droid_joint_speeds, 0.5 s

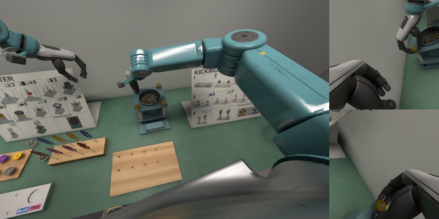R joints 101 18 -101 89 54 -61 70, 600 -21 153, 5 1 -100, 97 23 5, 23, tips 15 27 124, 21 65 126, 4 66 126. L joints 83 29 -45 68 77 -84 -25, 633 189 253, 0 0 -100, -59 80 0, 19, tips 15 -30 125, 21 -64 126, 4 -64 125. Torso joints 269. Base. Head -19 53. Camera 153 -24 536, 57 -20 -80, -33 -95 0

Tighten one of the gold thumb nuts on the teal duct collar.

[0.00, 0.00, 0.00, 0.00, 0.00, 0.00, 0.00, 1.00, -0.001, 0.008, 0.001, 0.000, -0.016, -0.001, 0.000, -0.017, -0.001, 0.00, 0.00, 0.00, 0.00, 0.00, 0.00, 0.00, 0.80, 0.000, 0.000, 0.000, 0.000, 0.000, 0.000, 0.000, 0.000, 0.000, 0.000, 0.000, 0.000, 0.000, 0.00, 0.00]
